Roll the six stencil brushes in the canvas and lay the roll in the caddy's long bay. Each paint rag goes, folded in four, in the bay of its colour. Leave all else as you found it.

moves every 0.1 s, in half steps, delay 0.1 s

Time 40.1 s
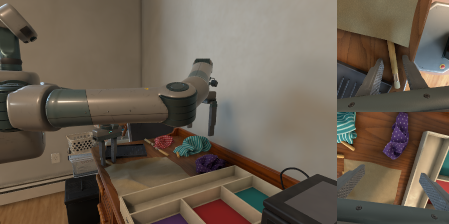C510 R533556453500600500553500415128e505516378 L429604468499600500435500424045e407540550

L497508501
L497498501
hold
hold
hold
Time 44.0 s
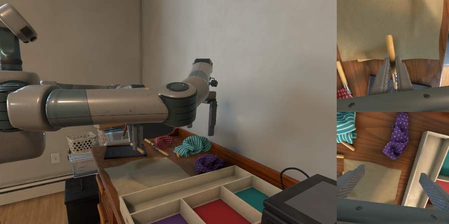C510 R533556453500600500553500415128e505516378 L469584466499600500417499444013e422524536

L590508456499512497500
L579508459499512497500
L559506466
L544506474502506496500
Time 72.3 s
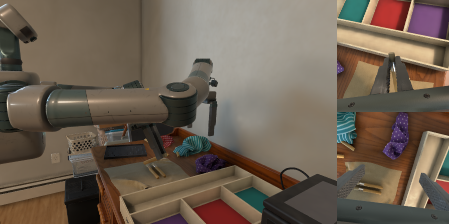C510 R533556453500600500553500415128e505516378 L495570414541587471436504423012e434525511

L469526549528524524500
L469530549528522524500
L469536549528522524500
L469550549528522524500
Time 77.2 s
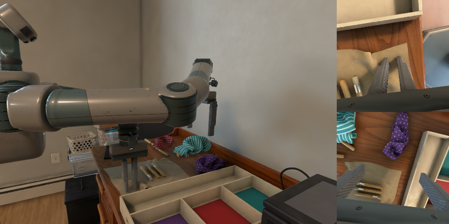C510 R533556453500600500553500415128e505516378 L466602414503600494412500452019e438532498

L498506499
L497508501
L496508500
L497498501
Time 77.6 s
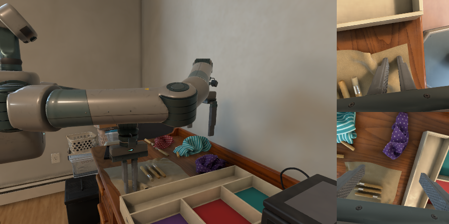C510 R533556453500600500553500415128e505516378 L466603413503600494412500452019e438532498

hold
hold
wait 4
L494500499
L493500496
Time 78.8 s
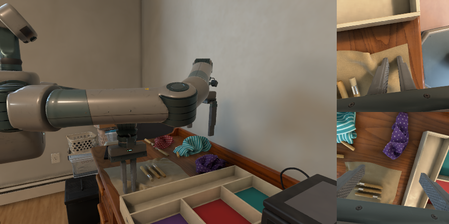C510 R533556453500600500553500415128e505516378 L465603413503600494412500452019e438533497

L486500492
L486500492
L488500493
L489500494
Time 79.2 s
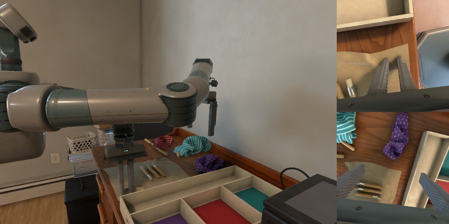C510 R533556453500600500553500415128e505516378 L463603411504600494412500452019e438533497

hold
hold
hold
L498482504500500500513
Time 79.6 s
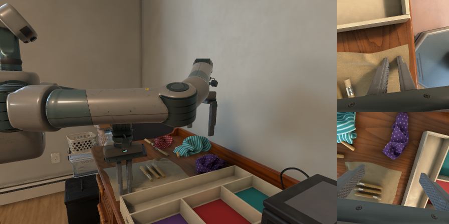C510 R533556453500600500553500415128e505516378 L462603410504600494412500452019e438533497

L499466506503498499500
L503450515504498500500
L509448525504498502500
L516448545504498502500
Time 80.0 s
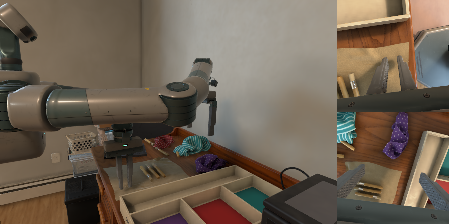C510 R533556453500600500553500415128e505516378 L463596413503600496413501451032e438528497

L523454565504496502500
L530456587504496502500
L533460602504496502500
L536464613504496502500
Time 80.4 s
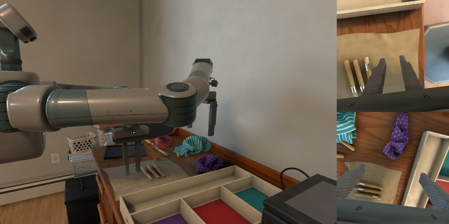C510 R533556453500600500553500415128e505516378 L468588427502600498414501449032e436523508

L538472619504496502500
L537480620504496502500
L535486619504496502500
L532492616e470492563
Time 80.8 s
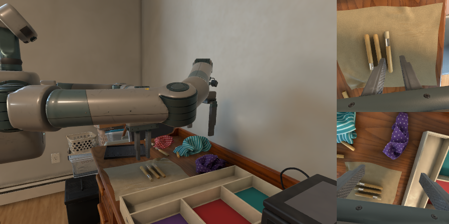C510 R533556453500600500553500415128e505516378 L476584449501600499415500447032e430521522

L532496611502496501500e470494559
L532500609e469496552
L531504606501496498500
L529506605501496498500
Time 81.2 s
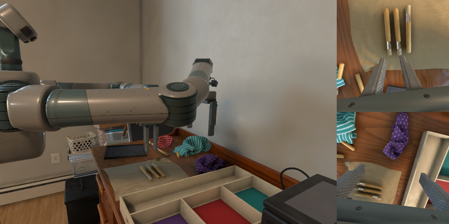C510 R533556453500600500553500415128e505515378 L481584467500600500416500446032e426520530

L529508605
L530508603
L530512603500496500500
L528518595
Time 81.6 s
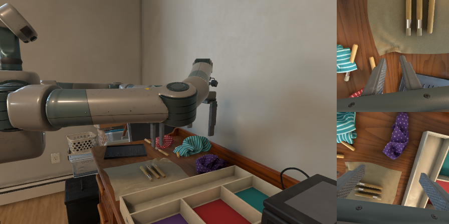C510 R533556453500600500553500415128e505515377 L488586488500600500417500444032e419521539

L524522586
L515520568503498499500
L510514549
L504506525
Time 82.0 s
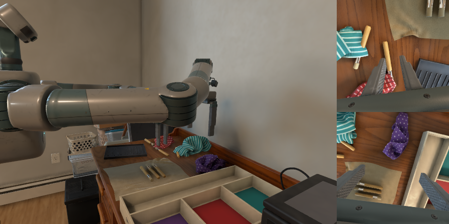C510 R533556453500600500553500415128e505515377 L491590501500600500418500443032e417523542

hold
hold
L497498501
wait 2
L498506504
L497516505
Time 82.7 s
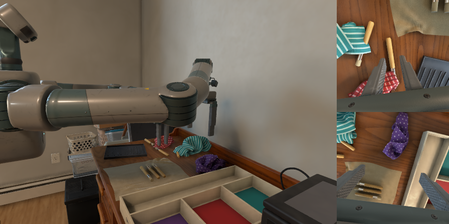C510 R533556453500600500553500415128e505515377 L492590503500600501418500443032e416524543

L497530510e496512503
L495538513498502499500
L497542514
L498540512
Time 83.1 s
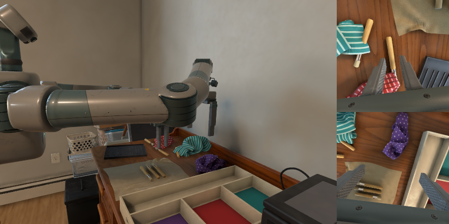C510 R533556453500600500553500415128e505516378 L492596505500600500418500443032e415526544

L497536510
L498528508
L497514505
L498506504
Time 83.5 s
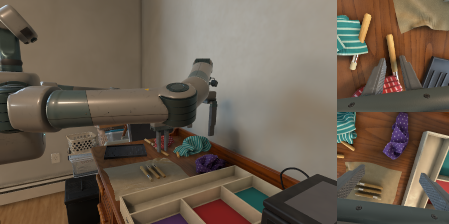C510 R533556453500600500553500415128e505516378 L492602507500600500418500443032e415529544

L497500501
hold
hold
L497498501500500500494
hold
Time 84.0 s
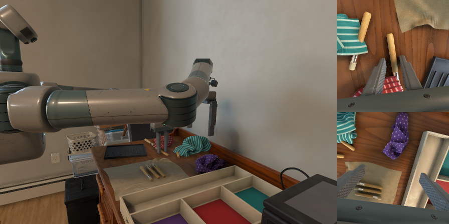C510 R533556453500600500553500415128e505516378 L492603507500600500418500443032e415530544

L497498501500500500494
hold
L498498499500500500494
hold
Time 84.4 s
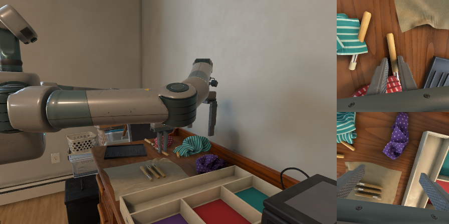C510 R533556453500600500553500415128e505516378 L492603507500600500418500443022e415530544

L498498499500500500494
hold
L497498501500500500496
hold
L497498501500500500496
L497498501500500500504
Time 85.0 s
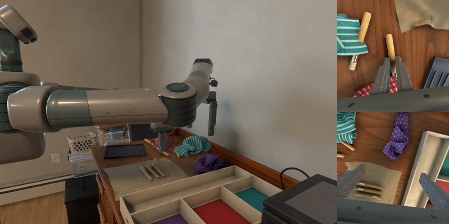C510 R533556453500600500553500415128e505516378 L492603507500600500418500443013e415530544

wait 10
L501498487
L506494472501502498500
L513484452
L515472440
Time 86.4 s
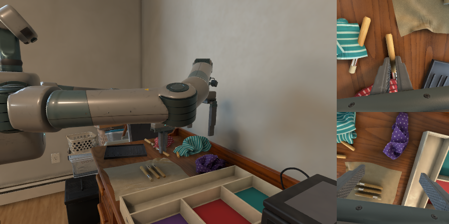C510 R533556453500600500553500415128e505516378 L493602504500600500417500444013e416530543

L510464428
L498458421500502500500
L483456415500504500500e524474468
L470458413500506500500
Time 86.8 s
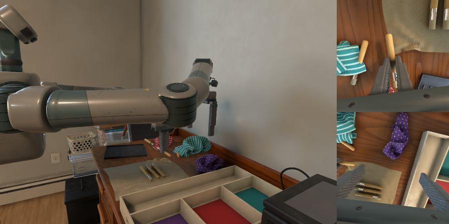C510 R533556453500600500553500415128e505516378 L494595489500600501417501445013e422526535

L460464410500506500500
L458472411498506499500
L458482411
L459494413499504502500
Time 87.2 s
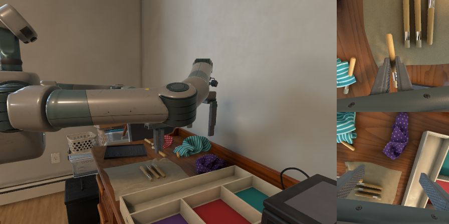C510 R533556453500600500553500415128e505516378 L487590472501600501415502448013e425523531

L459502413499504502500
L459508413499504502500
L457512412500504500500e520510459
Re500500504 L453518415500504500500e520512459
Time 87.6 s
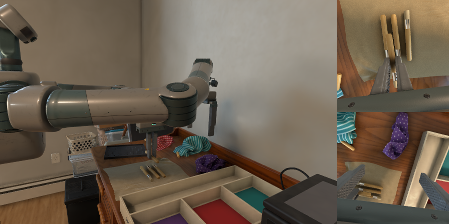C510 R533556453500600500553500415128e505515378 L480591456501600501413501450013e429525524

L455524420e519512460
L456530430499502502500e516524463
L465522447499502502500
L474516461
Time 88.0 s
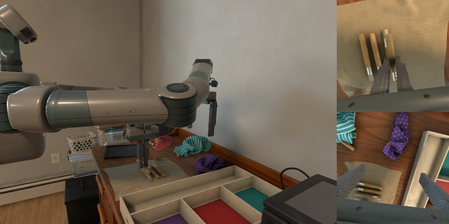C510 R534556453500600500553500415128e505516378 L473595444500600501413501451013e431527518

L484512480498502499500
hold
hold
hold
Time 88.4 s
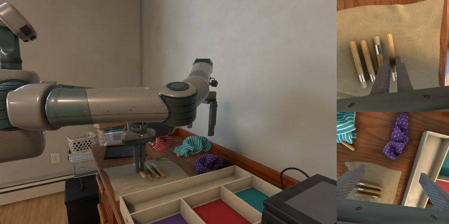C510 R533556453500600500553500415128e505515377 L471598440500600500412500452013e432529516

hold
L497506501
L499514502
L500520504
L499520506
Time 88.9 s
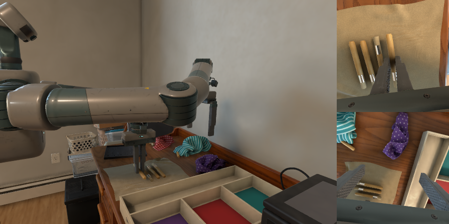C510 R533556453500600500553500415128e505515377 L471599440500600500412500452013e432530516

hold
hold
hold
L497500501502498501515
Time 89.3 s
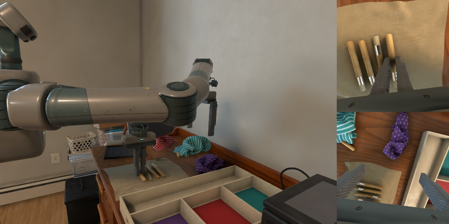C510 R533556453500600500553500415128e505515377 L471601441500600500412500452013e432531516

L497500501502498501507
L497498501500500500500
hold
hold
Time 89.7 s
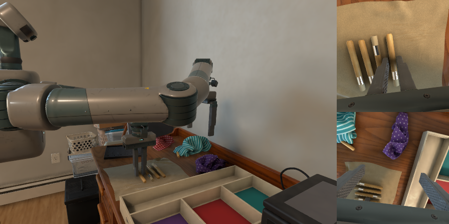C510 R533556453500600500553500415128e505515377 L471602441500600501413500451020e432531516

hold
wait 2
L496486498
L496474498
L497476496
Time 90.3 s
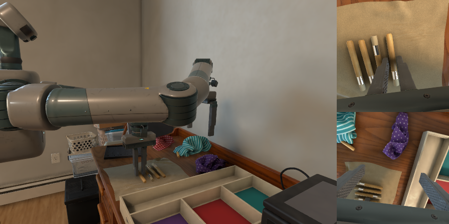C510 R533556453500600500553500415128e505515377 L471601441500600500412500452020e432531516

hold
L498496499
hold
hold
L503498504500500500540
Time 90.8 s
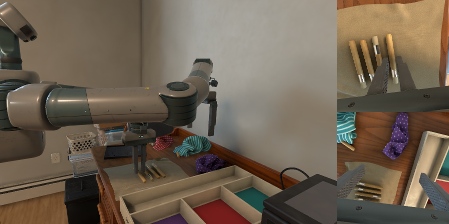C510 R533556453500600500553500415128e505515377 L471598440500600500412500452020e432529516

L510498508500500500540
L516498513500500500540
L519500515500500500540
L523500517498500499540
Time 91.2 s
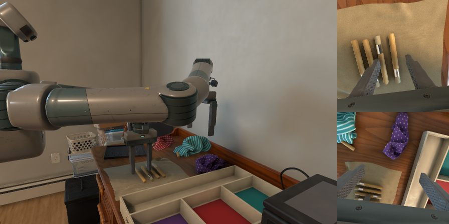C510 R533556453500600500553500415128e505515377 L472598441500600500412500452061e432529516

L523498517498500499531
L522498519
L522498519500500500500
L519498515
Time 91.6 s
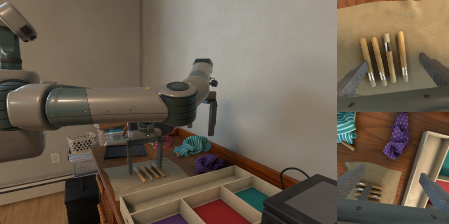C510 R533556453500600500553500415128e505515377 L477598445500600500412500452121e432529517

L514498512
hold
L503498504
hold
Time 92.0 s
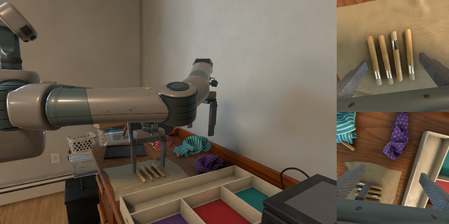C510 R533556453500600500553500415128e505515377 L480598447499600500412499452121e432529517

hold
hold
L496508500
L496516498
L496522500
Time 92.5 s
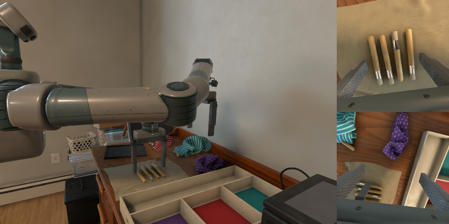C510 R533556453500600500553500415128e505515377 L480599447500600500412500452121e432530517

L497520501
L497514501503500499500
hold
hold
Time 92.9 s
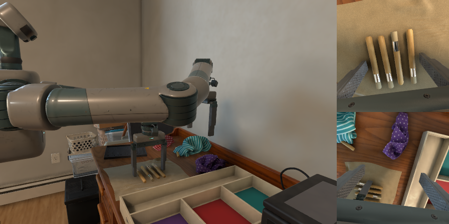C510 R533556453500600500553500415128e505515377 L480603447500600501412500452121e432532516

hold
L496498500498500499497
L497498501498500499496
hold
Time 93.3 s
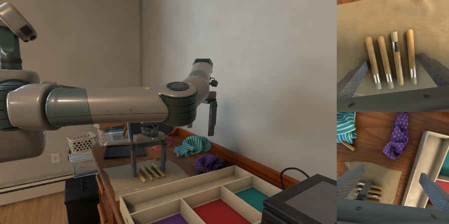C510 R533556453500600500553500415128e505515377 L480603447500600501412500452119e432532516

L497498501500500500497
hold
L497498501500500500497
hold
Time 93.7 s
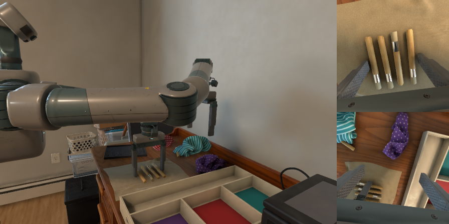C510 R533556453500600500553500415128e505515377 L480603447500600500412500452114e431532516

L497498501500500500497
hold
L497498501500500500497
hold
